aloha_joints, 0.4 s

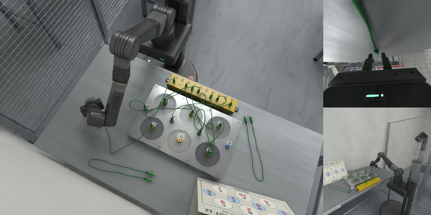R joints -3 68 60 -37 89 -38, 618 -160 26, -46 -62 -64, 81 -59 -1, 25. Torso joints 431. Base. Camera 909 418 1195, -34 -17 -93, -44 90 0
[-0.047, 1.181, 1.051, -0.640, 1.558, -0.668, 0.23, 0.431, 0.000, 0.000, 0.000]

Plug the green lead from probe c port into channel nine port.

[-0.045, 1.194, 1.057, -0.642, 1.542, -0.658, 0.23, 0.431, 0.000, 0.000, 0.000]
